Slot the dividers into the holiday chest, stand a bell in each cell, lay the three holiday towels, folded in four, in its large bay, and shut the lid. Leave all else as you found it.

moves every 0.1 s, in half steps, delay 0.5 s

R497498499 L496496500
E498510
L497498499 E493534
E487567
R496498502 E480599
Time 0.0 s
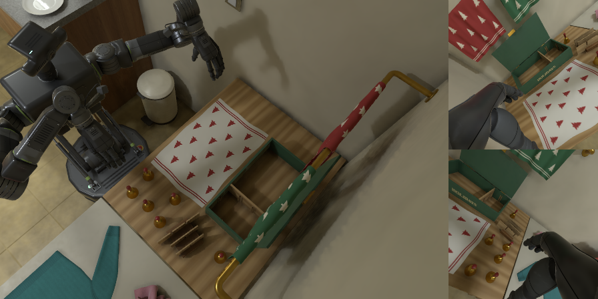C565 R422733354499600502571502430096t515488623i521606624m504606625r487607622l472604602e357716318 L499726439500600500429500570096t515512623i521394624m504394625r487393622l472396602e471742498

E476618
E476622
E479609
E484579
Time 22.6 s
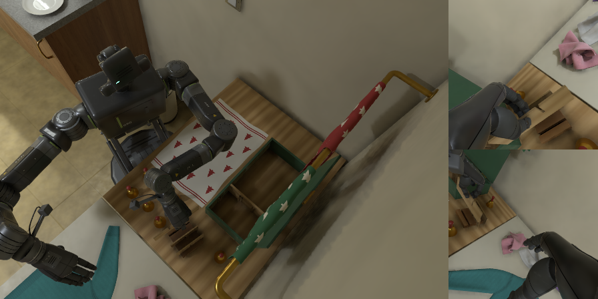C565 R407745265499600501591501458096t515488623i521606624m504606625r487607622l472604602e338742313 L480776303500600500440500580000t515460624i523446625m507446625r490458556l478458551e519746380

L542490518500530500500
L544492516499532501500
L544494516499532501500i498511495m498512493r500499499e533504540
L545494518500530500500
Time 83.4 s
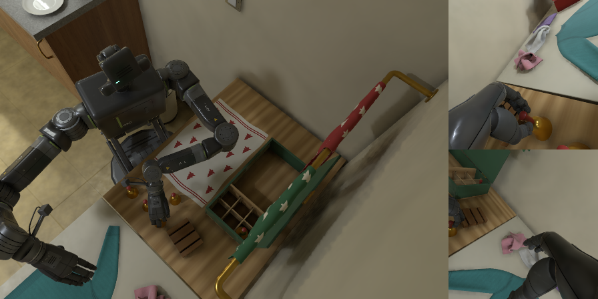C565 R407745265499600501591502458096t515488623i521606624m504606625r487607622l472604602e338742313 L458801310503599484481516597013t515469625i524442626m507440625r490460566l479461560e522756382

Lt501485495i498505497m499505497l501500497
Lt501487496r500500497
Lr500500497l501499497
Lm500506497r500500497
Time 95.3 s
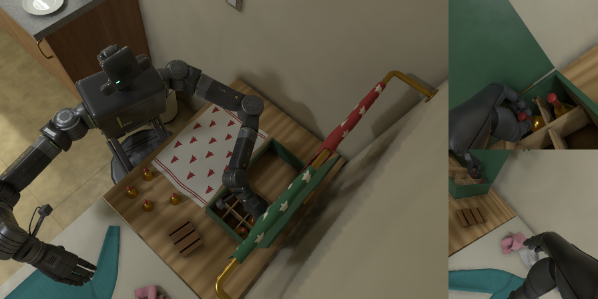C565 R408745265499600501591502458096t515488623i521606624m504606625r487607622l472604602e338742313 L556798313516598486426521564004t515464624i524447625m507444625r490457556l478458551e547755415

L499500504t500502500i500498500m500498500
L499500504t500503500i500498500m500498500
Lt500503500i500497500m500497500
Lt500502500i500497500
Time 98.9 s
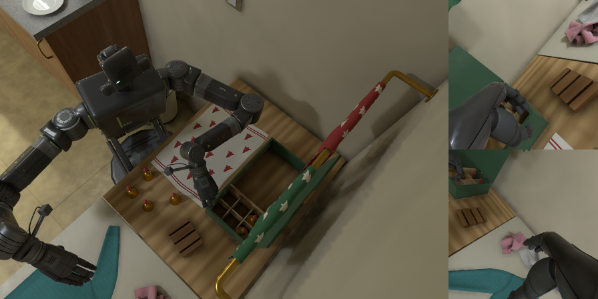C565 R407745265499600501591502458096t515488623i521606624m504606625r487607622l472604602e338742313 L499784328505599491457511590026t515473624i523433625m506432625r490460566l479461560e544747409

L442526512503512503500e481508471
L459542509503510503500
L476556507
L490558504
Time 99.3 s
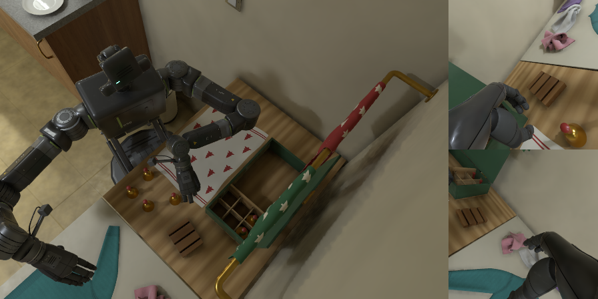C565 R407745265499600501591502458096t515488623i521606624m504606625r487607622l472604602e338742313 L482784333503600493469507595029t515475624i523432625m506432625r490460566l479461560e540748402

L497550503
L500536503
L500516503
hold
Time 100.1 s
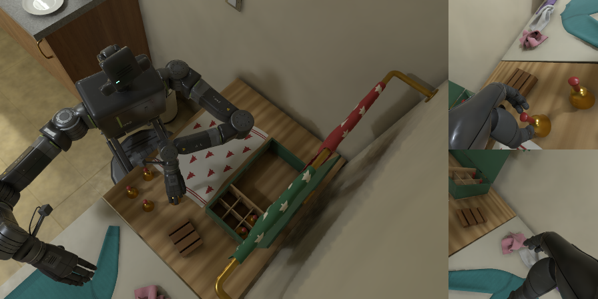C565 R408745265499600501591502458096t515488623i521606624m504606625r487607622l472604602e338742313 L471801335501600495476505597029t515475624i523431625m506431625r490460566l479461560e536757397

Lt500497500i500503500m500504500r500500501l501500500
Lt500497500i500504500m500505500r500500501
Lt500498501i500504500r500500501
Lt500498501i500504500m500505500
Lt500497500i500504500m500505500
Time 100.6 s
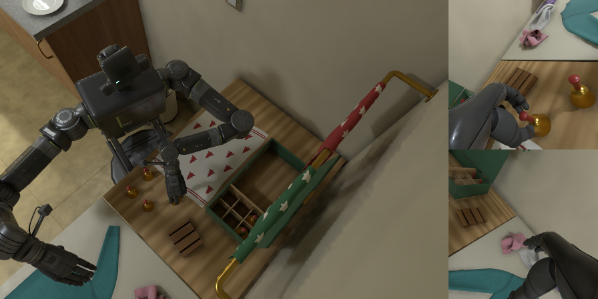C565 R407745265499600501591502458096t515488623i521606624m504606625r487607622l472604602e338742313 L472801335501600495475505597026t515474624i524432625m506433625r490460566l479461560e537757398

Lt500495500i500504500m500505500
Lt500495500i500504500m500505500
Lt500496500i500504500m500505500
Lt500495500i500505500m500505500
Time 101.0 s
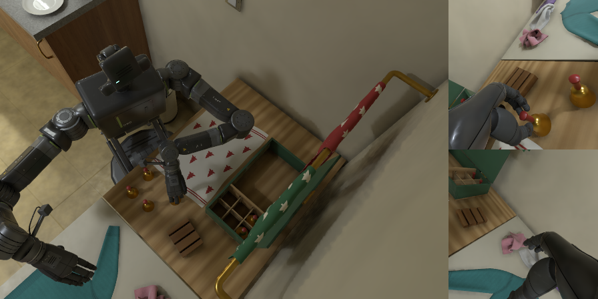C565 R407745265499600501591501458096t515488623i521606624m504606625r487607622l472604602e338742313 L472801335501600495476505597017t515470624i524437625m506438625r490460567l479461560e537757398

Lt499500500i500505500m500500499
Lt500496499i499501500m500502499r500500499
Lt501491497i499503499m500504498r500500498l500500498
Lt501489496i499502498r500500497l500500497
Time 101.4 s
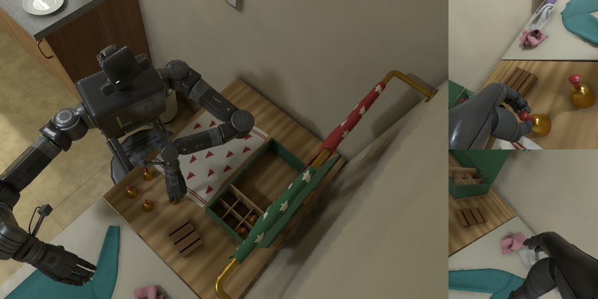C565 R407745265499600501591502458096t515488623i521606624m504606625r487607622l472604602e338742313 L472801335501600495476505597008t515466625i524442625m506444626r490460567l479461560e537757398

Lt501490497i499504498r500500497
Lt501490497i499505498m499506498r500500497l501500497
Lr500500497
Lr500500497l501499498
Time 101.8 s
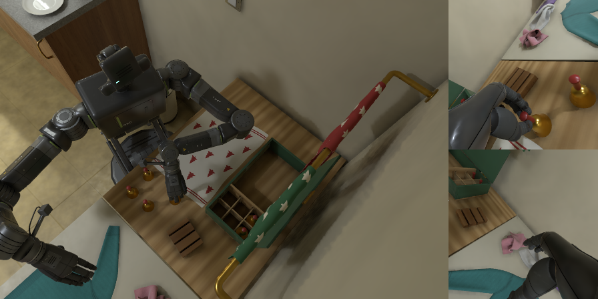C565 R407745265499600501591502458096t515488623i521606624m504606625r487607622l472604602e338742313 L472801335501600495476505597006t515465625i524443626m506445625r490460566l479461559e537757398

Lm500504498r500500497l500500498
hold
Li499506498r500499497l500500498
L500486503
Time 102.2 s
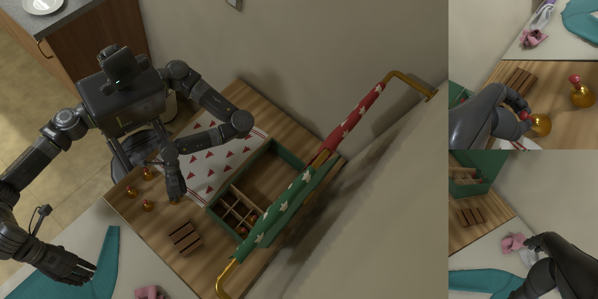C565 R407745265499600501591502458096t515488623i521606624m504606625r487607622l472604602e338742313 L472801335501600495476505597004t515464624i524443625m506446626r490460562l479461556e537757398

L499464504
L499440504r499499498l500499499e500460494
L500418503
L501408501t500490497i498507498r500499499l500499499
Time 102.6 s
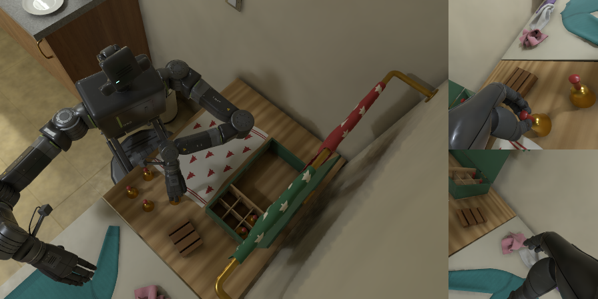C565 R407745265499600501591502458096t515488623i521606624m504606625r487607622l472604602e338742313 L472801335501600495476505597004t516464624i524443625m506447625r490460559l479461553e537757398

L504408501t500489496i498508497m500504498r500498499l500499499
L517418500500498500500t501487496
L531434500500494500500
L550454497500488500500e514474523
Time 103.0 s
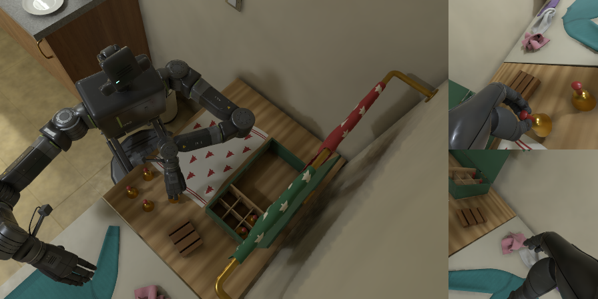C565 R407745265499600501591501458096t515488623i521606624m504606625r487607622l472604602e338742313 L472790335501600495475505597003t516463624i524443625m506447625r490459557l479460552e537750397

L568472490500482500500t501488496e518482530
L582486487500478500500
L591492487500478500500
L592496489500478500500
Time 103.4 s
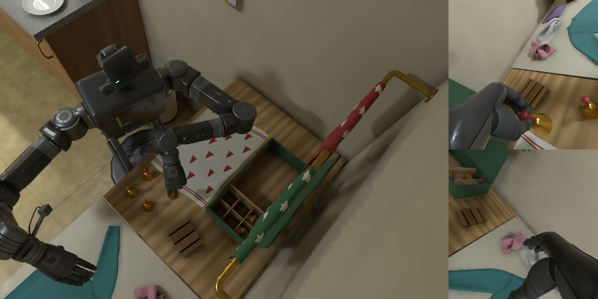C565 R407745265499600501591501458096t515488623i521606624m504606625r487607622l472604602e338742313 L475774335501600495474505596003t515463624i524443625m506447625r490457556l478459551e537741398

L592496489499476499500
L592496489499476499500
L591498490500478500500
L594498490500478500500
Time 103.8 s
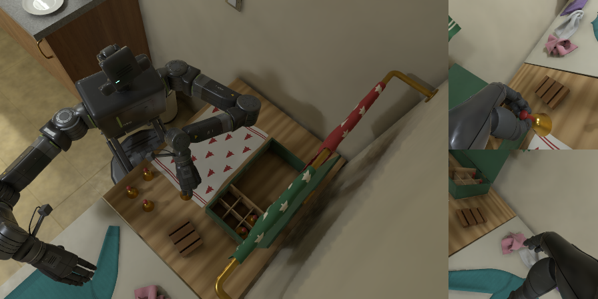C565 R408745265499600501591501458096t515488623i521606624m504606625r487607622l472604602e338742313 L491770332501600496460504592003t515463624i524443625m506447625r490457556l478459551e542740405

L595496492499478499500e511498526
L592496492499478499500e508496520
L594498490499476499500i497509496e505498514
L586506491500478500500
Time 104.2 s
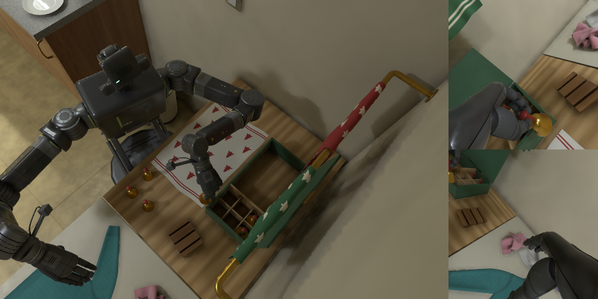C565 R407745265499600501591501458096t515488623i521606624m504606625r487607622l472604602e338742313 L511770329502600496446504584003t515463624i524443625m506448625r490457556l478459551e545741412

L575516494499482499500
L555530497499486499500
L538542499499490499500
L520544500
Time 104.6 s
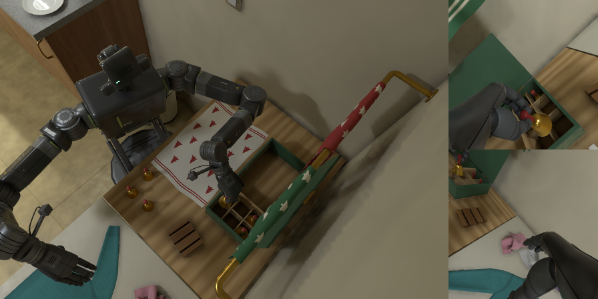C565 R408745265499600501591502458096t515488623i521606624m504606625r487607622l472604602e338742313 L530770326503600497433505574003t515463624i524443625m506448625r490457556l478459551e547741416

L507538502500498500500
L499524501
hold
L497500503
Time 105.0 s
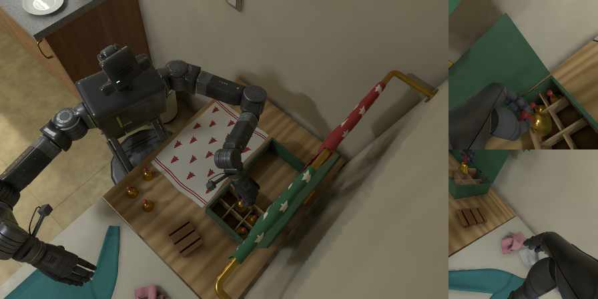C565 R408745265499600501591502458096t515488623i521606624m504606625r487607622l472604602e338742313 L543776324504600497425505566003t515463624i523442625m506448625r490457556l478459551e548744417

hold
L500498503
Lm500502499
L504498504
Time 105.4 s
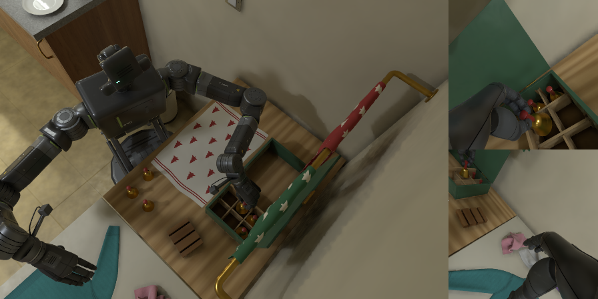C565 R408745265499600501591502458096t515488623i521606624m504606625r487607622l472604602e338742313 L544782324504600497425505565003t515463624i523442625m506448625r490457556l478459551e548747417

L506500506
L504504507
L501506504
L500510503
L500510503
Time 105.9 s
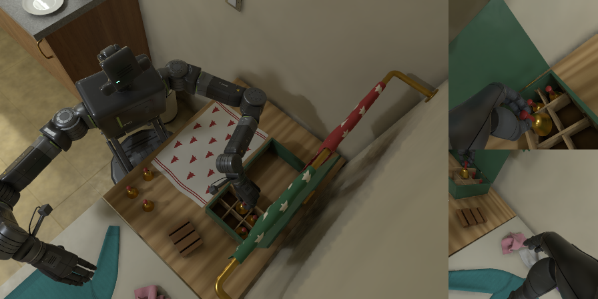C565 R407745265499600501591502458096t515488623i521606624m504606625r487607622l472604602e338742313 L544782324504600497425505566003t515463624i523442625m506448625r490457556l478459551e548747418

L500510503
L501508504
L501508504
L501508501
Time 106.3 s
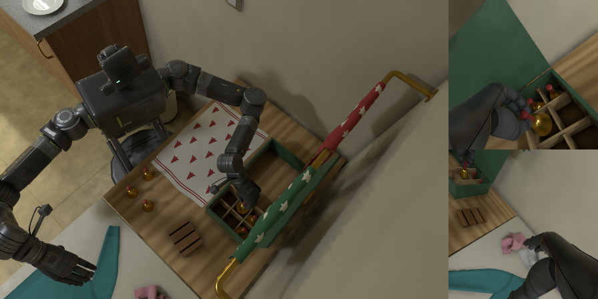C565 R408745265499600501591502458096t515488623i521606624m504606625r487607622l472604602e338742313 L544784325504600497425505566003t515463624i523442625m506448625r490457556l478459551e548748418

L501510501
L500510503
L500510503
L500510503e500500500
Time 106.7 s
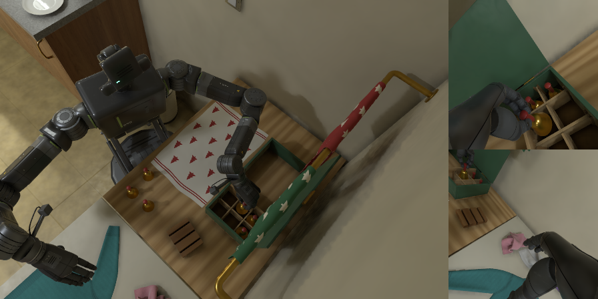C565 R408745265499600501591502458096t515488623i521606624m504606625r487607622l472604602e338742313 L544786325504600497425505566003t515463624i523442625m506448625r490457556l478459551e548749419

L501510501e500498500
L500508500
L499508501
L500508503
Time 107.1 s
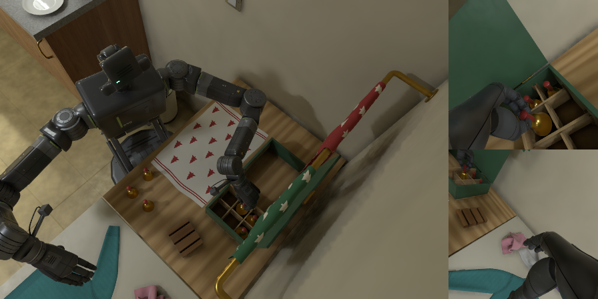C565 R408745265499600501591502458096t515488623i521606624m504606625r487607622l472604602e338742313 L544789325504600497425505566003t515463624i523442625m506448625r490457556l478459551e548751419

L500508503
L500510503
L500510503
L500510503
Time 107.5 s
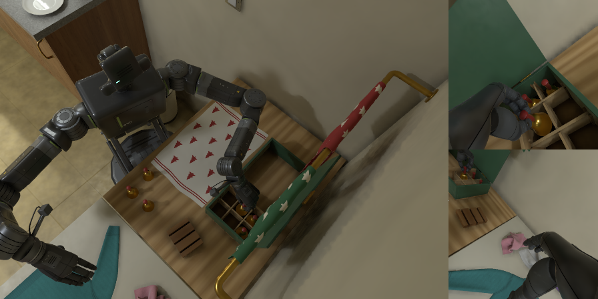C565 R408745265499600501591501458096t515488623i521606624m504606625r487607622l472604602e338742313 L544791324504600497425505566003t515463624i523442625m506448625r490457556l478459551e548751419

L501510501t500488496i498510497m500501500
L500510503
L500510503
L500510503
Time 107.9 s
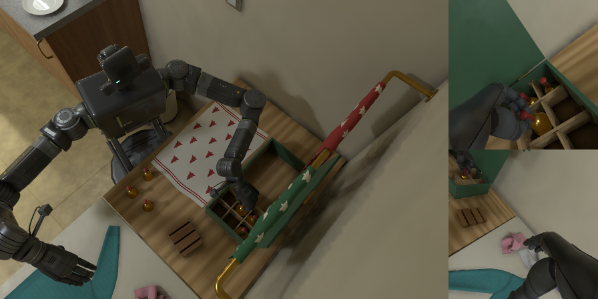C565 R408745265499600501591502458096t515488623i521606624m504606625r487607622l472604602e338742313 L544794325504600497425505566003t515463624i523442625m506448625r490457556l478459551e548752419

L500510503
L500508503
L500506503
L500506503
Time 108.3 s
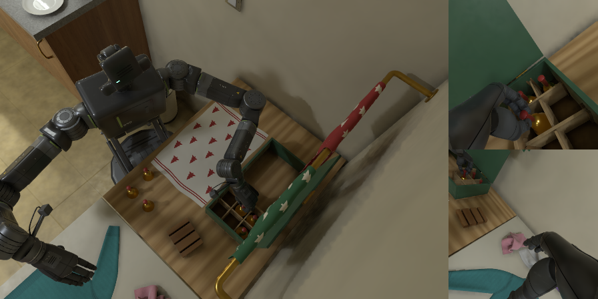C565 R408745265499600501591502458096t515488623i521606624m504606625r487607622l472604602e338742313 L544796325504600497425505566003t515463624i523442626m506448625r490457556l478459551e548753419

L500506503
L500506503
L500498503
hold
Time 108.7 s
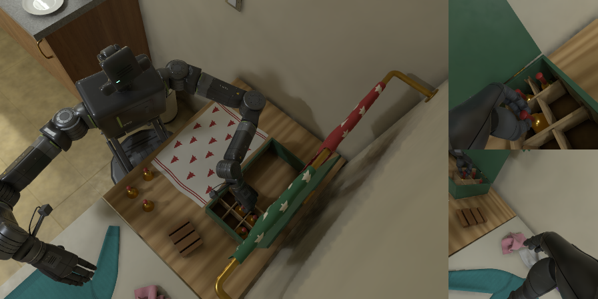C565 R408745265499600501591502458096t515488623i521606624m504606625r487607622l472604602e338742313 L544799325504600497425505566003t515463624i523442626m506448625r490457556l478459551e548754419

hold
hold
hold
hold
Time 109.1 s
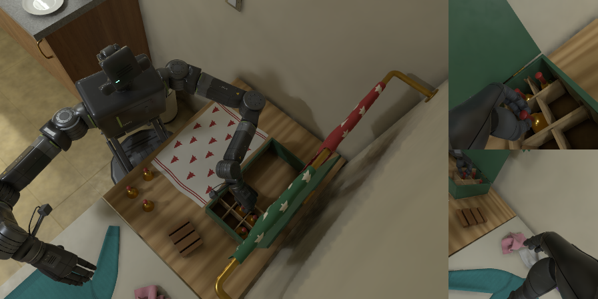C565 R407745265499600501591501458096t515488623i521606624m504606625r487607622l472604602e338742313 L544799325504600497425505565003t515463624i523442626m506448625r490457556l478459551e548755419

Lt500494498i499505498
Lt501500500i500501500m500501500
Lt500501500i500499500m500499500
Lt500502500i500498500m500498500
Lt499502500i499498500m500497500
Lt500502500i499498500m500496500
Lt500502500i500498500m500496500
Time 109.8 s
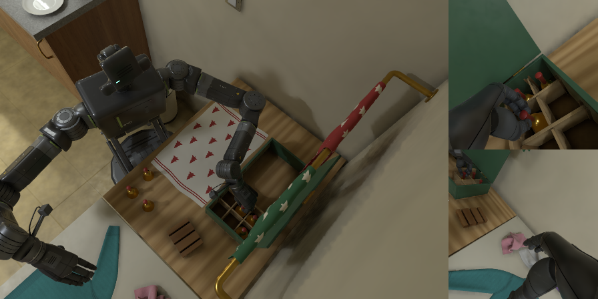C565 R408745265499600501591502458096t515488623i521606624m504606625r487607622l472604602e338742313 L544799325504600497425505566004t515463624i524442626m506448625r490457556l478459551e548755419

Lt500500499m500498500
Lt500500499i500501500m500496500r500501502l501502502
Lt500500501r500502506l501502505
Lt500504501i500499500m500494500r500501504l500501504
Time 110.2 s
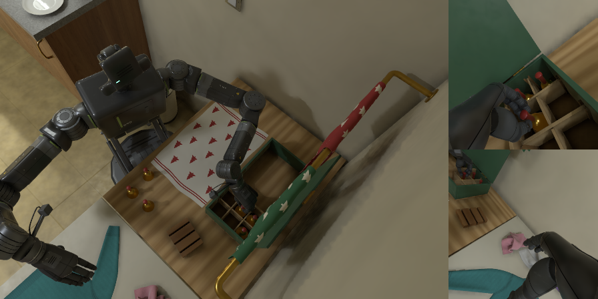C565 R408745265499600501591502458096t515488623i521606624m504606625r487607622l472604602e338742313 L544799325504600497425505566009t515466624i523439626m506445625r490457556l478459551e548755419

Lm500496500r500503504l500501503
Lr500502504l500500502
Li500499499
Ll501500502
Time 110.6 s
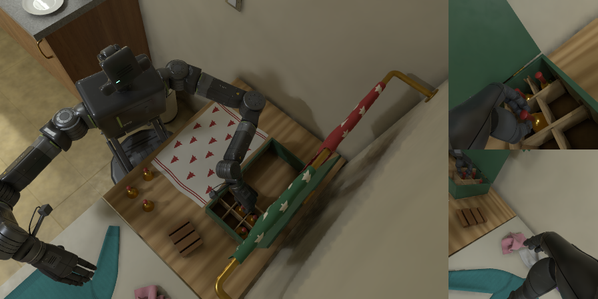C565 R407745265499600501591502458096t515488623i521606624m504606625r487607622l472604602e338742313 L544799325504600497425505566012t515466624i523439626m506441625r490458558l479460553e548755419

Lr500499502
Ll500500502
Ll500500502
hold
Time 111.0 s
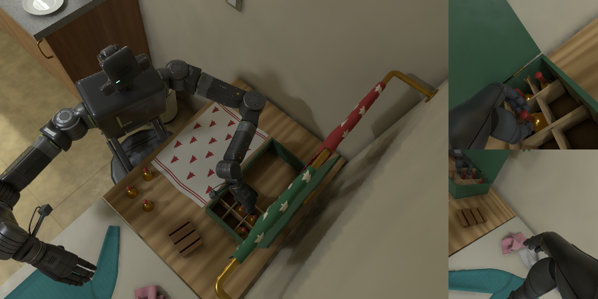C565 R407745265499600501591502458096t515488623i521606624m504606625r487607622l472604602e338742313 L544799325504600497425505566018t515470625i523437625m506437625r490461564l478461557e548755419

hold
L500476503
L499452504
L487436504499502501500
L476436504500506500500m500499500
L456450504500512500500
L439466500500518500500t500501500i500499500
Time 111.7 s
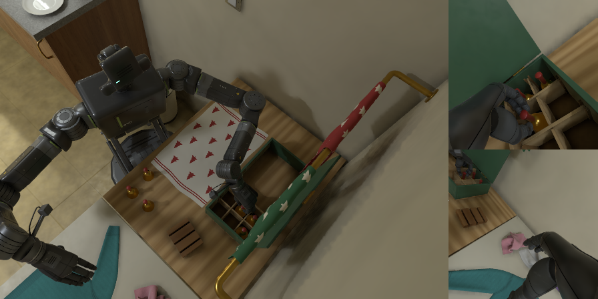C565 R408745265499600501591502458096t515488623i521606624m504606625r487607622l472604602e338742313 L544799325504600497425505566018t515470625i523437625m506437625r490460566l479461559e548754419

L424484502500522500500e495490486
L417492500500524500500m500499500e495492483
L409494501500524500500t500501500i500499500e492496477
L408496503500524500500t500501500i500499500m500499500e489500472
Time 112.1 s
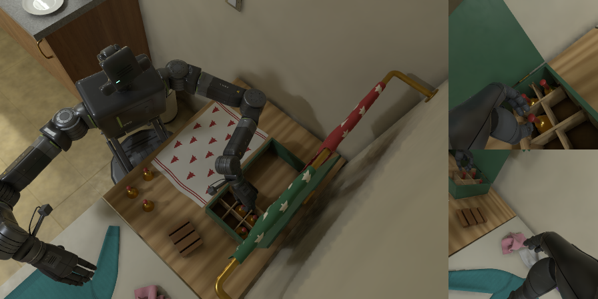C565 R408745265499600501591502458096t515488623i521606624m504606625r487607622l472604602e338742313 L541786325503600496426505568019t515470625i523437625m506436625r490460566l479461559e548750418

L409496501499526501500e488498473
L409500501499526501500t500501500i500499500m500499500
L409500501500526500500t500501500
L411500503500526500500t500502500i500499500m500499500
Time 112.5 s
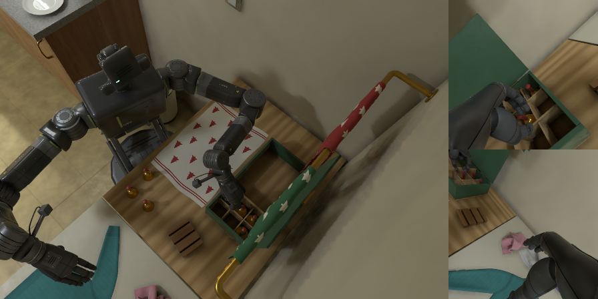C565 R407745265499600501591502458096t515488623i521606624m504606625r487607622l472604602e338742313 L524784325503600496438505578020t515471625i523436625m506435625r490460566l479461559e547748415

L411498503501524501500t500501500m500499500
L409500504501524501500t500501500i500498500m500499500
L409498504500526500500m500499500e474496459
L411498503499526501500t500501500m500499500e475494460
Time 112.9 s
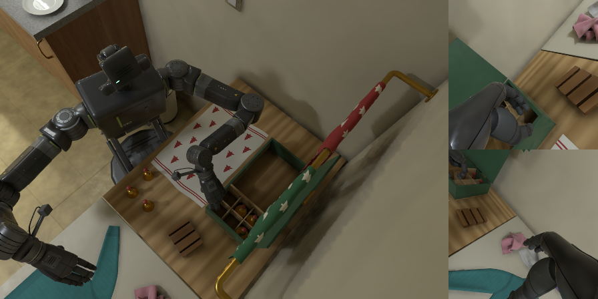C565 R408745265499600501591501458096t515488623i521606624m504606625r487607622l472604602e338742313 L505783325502600495454506588022t515472625i523435625m506434625r490460566l479461559e544748408

L408498503499526501500m500499500
L409502504500524500500t500502500i500499500m500499500
L409498504500526500500m500499500
L412498504500526500500m500499500
